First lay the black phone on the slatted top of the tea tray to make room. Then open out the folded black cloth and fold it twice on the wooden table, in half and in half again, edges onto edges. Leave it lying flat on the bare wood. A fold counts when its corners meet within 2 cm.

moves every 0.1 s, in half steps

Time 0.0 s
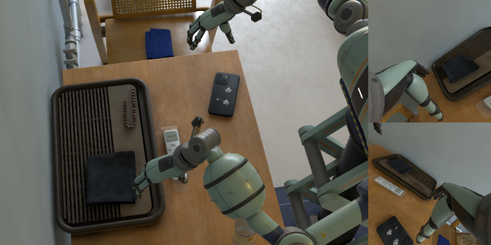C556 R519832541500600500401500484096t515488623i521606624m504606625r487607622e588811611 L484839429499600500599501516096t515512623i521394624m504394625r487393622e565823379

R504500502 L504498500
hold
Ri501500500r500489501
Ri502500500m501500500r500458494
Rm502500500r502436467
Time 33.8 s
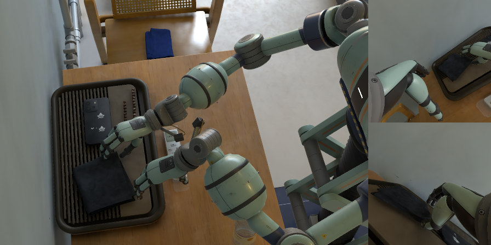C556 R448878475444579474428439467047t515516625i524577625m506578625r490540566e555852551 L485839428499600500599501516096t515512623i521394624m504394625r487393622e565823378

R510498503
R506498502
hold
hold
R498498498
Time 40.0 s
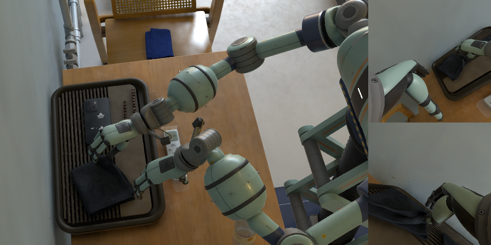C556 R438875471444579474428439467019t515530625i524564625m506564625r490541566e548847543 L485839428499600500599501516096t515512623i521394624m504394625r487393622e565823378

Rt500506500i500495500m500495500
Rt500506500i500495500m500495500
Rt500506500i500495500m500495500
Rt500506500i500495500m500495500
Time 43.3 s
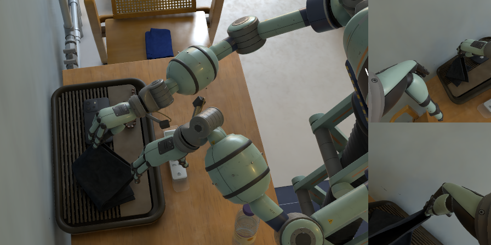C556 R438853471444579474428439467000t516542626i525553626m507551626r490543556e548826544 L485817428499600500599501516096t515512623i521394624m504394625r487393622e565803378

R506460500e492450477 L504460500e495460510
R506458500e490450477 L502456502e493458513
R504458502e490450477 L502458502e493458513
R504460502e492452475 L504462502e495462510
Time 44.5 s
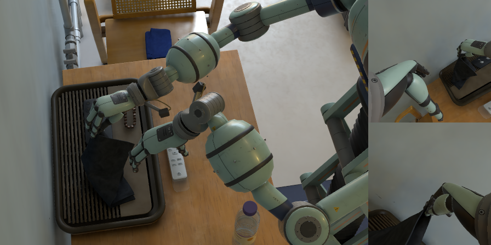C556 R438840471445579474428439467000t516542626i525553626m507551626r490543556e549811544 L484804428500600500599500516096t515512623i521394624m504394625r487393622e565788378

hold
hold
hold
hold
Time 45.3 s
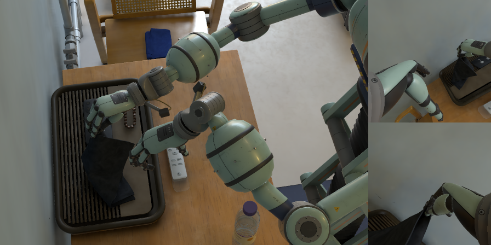C556 R438840471444579474428439467000t516542626i525553626m507551626r490543556e549811544 L485804428499600500599501516096t515512623i523395624m505394625r487443610e565788378

Lr504531450
Lr502508472
Lr500502491
Lr500500495
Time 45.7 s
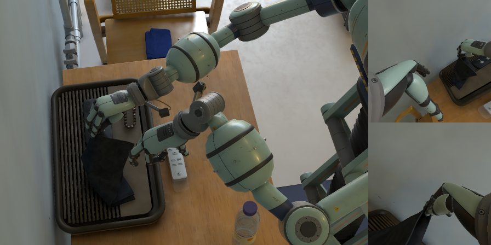C556 R438840471444579474428439467000t516542626i525553626m507551626r490543556e548811544 L484804428499600500599501516096t515512623i524395624m506394625r490461570e565788378

hold
hold
hold
hold
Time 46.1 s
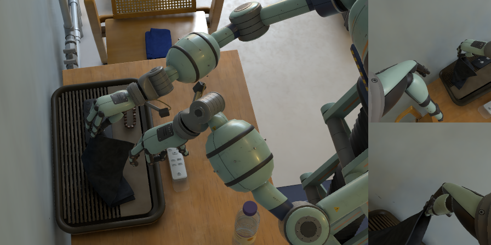C556 R438840471444579474428439467000t516542626i525553626m507551626r490543556e548811544 L484804428499600500599501516096t515512623i524395624m506394625r490460566e565788378

R508490501500502498500 L510498505498506504500t500497501i500506501m500503500
R510484503502506496500 L519500513495510508500t500494501i500510501m500507500
R512476501502508494500 L527500518493516511500t500491501i500512501m500510500
R514470503501510492500 L532500522491520513500t500489501i500511500m500511500
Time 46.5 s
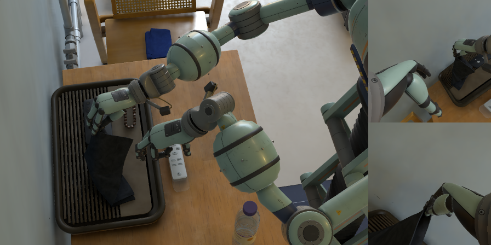C556 R439837471446581477424442470000t516542626i525553626m507551626r490543556e548810545 L488804431493600496600507506085t515505624i524406626m506402625r490460566e567790376

R516464505501514492500 L536500523489522515500t500489500i500510500m500511500
R518462505503516490500 L540500527487526517500t500489500i500510500m500511500
R516462505503516490500 L540500527487526519500t500489500i500511500m500511500
R516462505503516490500 L540502529489526519500t500489500i500511500m500511500
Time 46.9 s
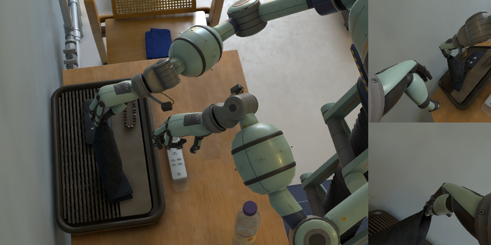C556 R442829472450585485417448479000t516542626i525553626m507551626r490543556e547808545 L495805437478597489597521486059t515491625i524419626m506416625r490460566e570793372

R516462503503516490500 L542502529487528517500t500489500i500505500m500511500
R516460503503514490500 L542502529487528517500t500491500i500504500m500505500
R516460505501514488500e480470475 L540502527487528519500t500497500i500503500m500505500
R516460505501516488500 L540502527487526519500t500497500
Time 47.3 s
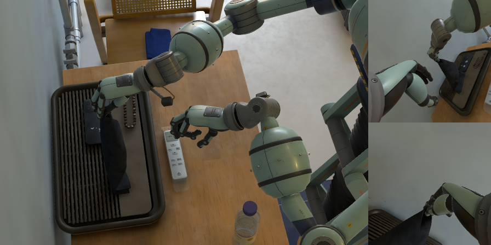C556 R445821473457590491411456488000t516542626i525553626m507551626r490543556e544804543 L503805443461591486588532464042t515482625i524425626m506424625r490460566e574795369

R517460507503516490500 L542502527487526517500t500497499i500503499r500500499
R516460505503516490500 L542502529487528517500t501488498i499506499m500506499r500500497e515504485
R517462507503516490500 L540502527487528519500t499500500i499500500m501500500r500500499e515502485
R516462505503516490500 L538504527487526517500t500502500i500498500r500500501
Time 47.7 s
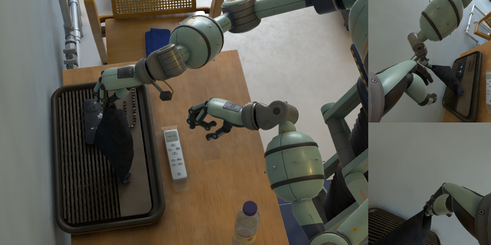C556 R449813475463593498407463498000t516542626i525553626m507551626r490543556e542800540 L511806449446583487573538443033t515477624i523429625m506428625r490460565e578796365

R519468507501516490500 L536506529485526515500t499505501
R519468509501516490500 L532506532481524515500m500499500
R523478510499516490500 L524508532479520516500
R525482512499516492500 L517510535477518514500
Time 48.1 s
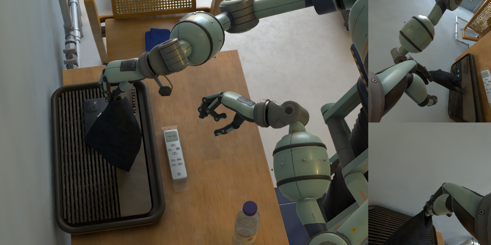C556 R453808477470596502405470509000t516542626i525553626m507551626r490543556e540796537 L516808455435574485558536427039t515480624i524426625m507426625r490460566e578797365

R527488516500516494500 L513512537473516512500
R527492516498518494500 L511512539471514510500
R529494516498518494500 L509512539469514510500
R529494516498516494500 L507514538469514512500
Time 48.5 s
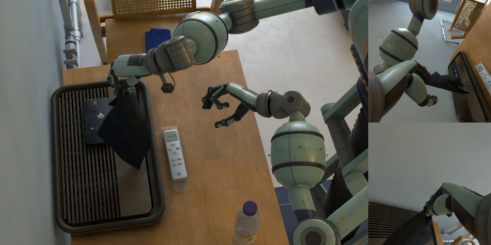C556 R459807480475597504406475522000t516542626i525553626m507552626r490543556e540797537 L517810463427564477546522414039t515480624i524426625m507426625r490460566e572797372

R529494516497516492500e497492490 L507514538469514512500
R531494516497518492500 L509514537469514510500
R531492516498518494500 L509514537469514510500e472482534
R529496516498516494500 L509516537471514510500e474482534
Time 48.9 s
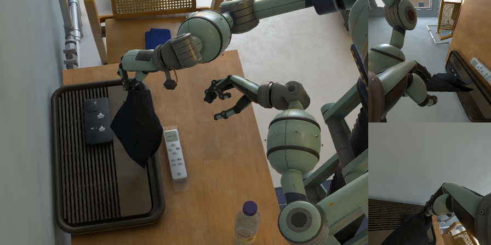C556 R465806483480598504408480534000t515542626i525552626m507552626r490543556e540797537 L518813471419551472535504407039t515480624i524426625m507426625r490460566e566794381

R529494516498516494500 L507514538471512512500
R529494516499518492500 L507514540469514512500
R529494516499518492500 L509514537469514510500
R529494516498516494500 L509514535471512510500
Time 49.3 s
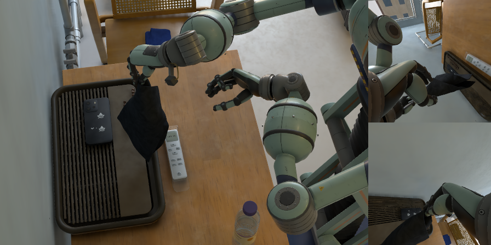C556 R471805487486599505413485546000t515542626i525552626m507552626r490543556e540797536 L519816479412537470526485405039t515480624i524426625m507426625r490460566e561792390

R529494514498516494500e496488496 L507514536471512510500
R529494514498516494500e480440528 L507514536469514510500
R529494518498516494500e473408546 L509514535469514510500
R528496522497518492500e481412540 L509514535471514510500
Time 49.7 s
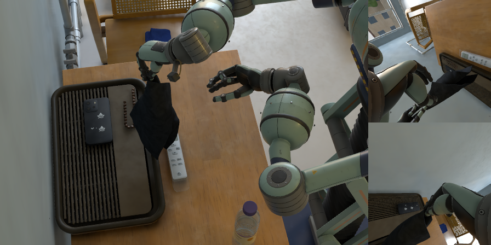C556 R477805490490599505418490557000t515542626i525552626m507552626r490543556e538787543 L519819487407522472519465408039t515480624i524426625m507426625r490460566e557789400

R527496518497516492500e488426525 L506514534473512510500
R525494516499514492500e491438511 L506512528477510510500
R521496513500512494500e494456502 L506508522480508507500
R517496511498510496500e496474496 L505506516486506505500
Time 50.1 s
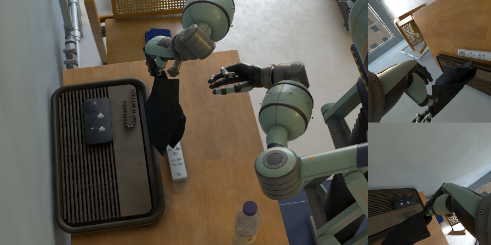C556 R481804493495600504424494565000t515542626i525552626m507552626r490543556e536774549 L520821492404511476516450415039t515480624i524426625m507426625r490460566e555786408

L505502510492504503500
hold
hold
hold
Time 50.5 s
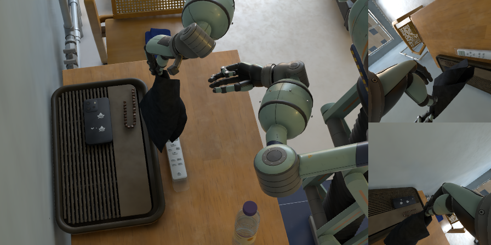C556 R482804493496600503425495566000t515542626i525552626m507552626r490543556e536772550 L520822493403510477515449416039t515480624i524426625m507426625r490460566e554786410

hold
hold
L506498502
hold
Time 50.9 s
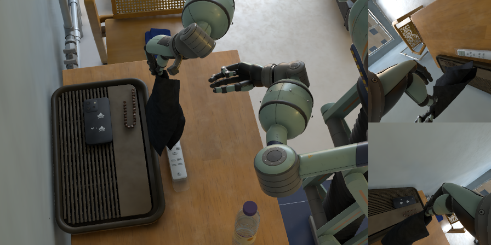C556 R482804493496600503425495566000t515542626i525552626m507552626r490543556e536772550 L520822493403510477515449415039t515480624i524426625m507426625r490460566e554786410

hold
hold
hold
hold
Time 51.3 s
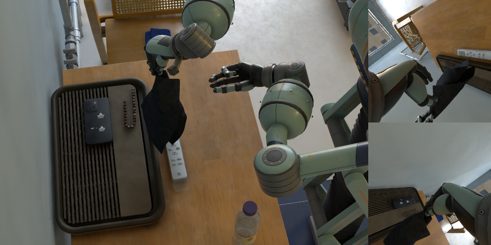C556 R482804493496600503425495566000t515542626i525552626m507552626r490543556e536772550 L520822493403510477515449415039t515480624i524426625m507426625r490460566e554786410

hold
hold
hold
hold
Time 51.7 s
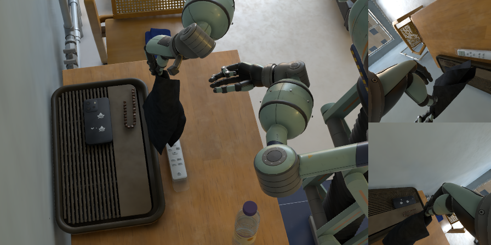C556 R482804493496600503425495565000t515542626i525552626m507552626r490543556e536772550 L520822493403510477515449415039t515480624i524426625m507426625r490460566e554786410

hold
hold
hold
hold
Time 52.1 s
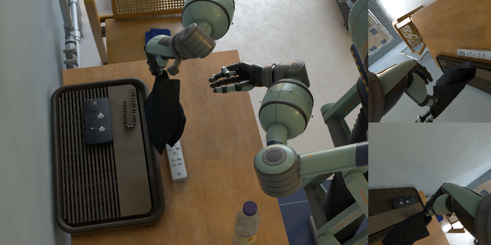C556 R482804493496600503425495565000t515542626i525552626m507552626r490543556e536772550 L520822493403510477515449415039t515480624i524426625m507426625r490460566e554786410

hold
hold
hold
hold
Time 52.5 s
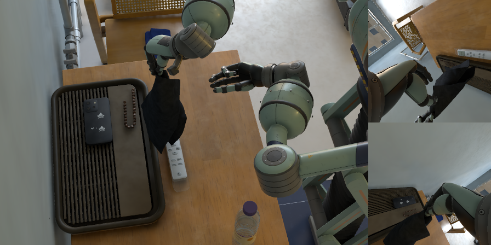C556 R482804493496600503425495565000t515542626i525552626m507552626r490543556e536772550 L520822493403510477515449415039t515480624i524426625m507426625r490460566e554786410

hold
hold
hold
hold
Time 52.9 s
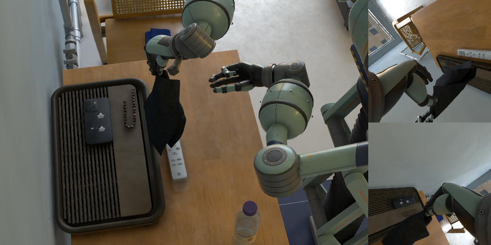C556 R482804493496600503425495565000t515542626i525552626m507552626r490543556e536772550 L520822493403510477515449415039t515480624i524426625m507426625r490460566e554786410

hold
hold
hold
hold
hold
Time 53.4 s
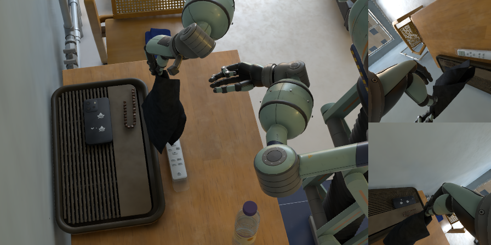C556 R482804493496600503425495565000t515542626i525552626m507552626r490543556e536772550 L520822493403510477515449415039t515480624i524426625m507426625r490460566e554786410

hold
hold
hold
hold
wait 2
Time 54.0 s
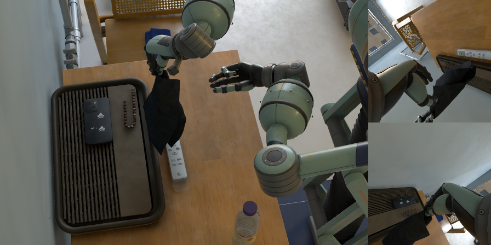C556 R482804493496600503425495565000t515542626i525552626m507552626r490543556e536772550 L520822493403510477515449415039t515480624i524426625m507426625r490460566e554786410

hold
hold
hold
hold
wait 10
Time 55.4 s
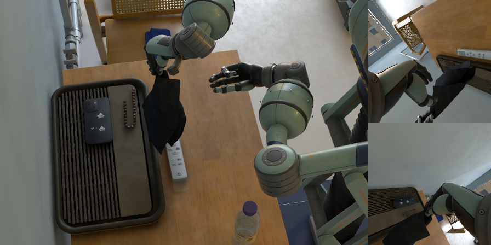C556 R482804493496600503425495565000t515542626i525552626m507552626r490543556e536772550 L520822493403510477515449415039t515480624i524426625m507426625r490460566e554786410

hold
hold
hold
hold
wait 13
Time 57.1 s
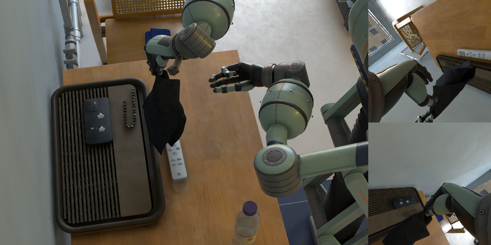C556 R482804493496600503425495565000t515542626i525552626m507552626r490543556e536772550 L520822493403510477515449415039t515480624i524426625m507426625r490460566e554786410

hold
hold
hold
hold
hold
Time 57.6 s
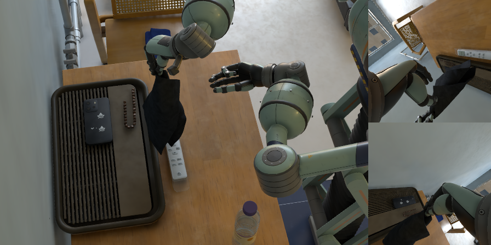C556 R482804493496600503425495565000t515542626i525552626m507552626r490543556e536772550 L520822493403510477515449415039t515480624i524426625m507426625r490460566e554786410

hold
hold
hold
hold
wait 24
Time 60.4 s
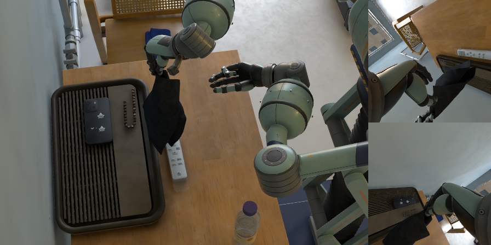C556 R482804493496600503425495566000t515542626i525552626m507552626r490543556e536772550 L520822493403510477515449415039t515480624i524426625m507426625r490460566e554786410

hold
hold
hold
hold
hold
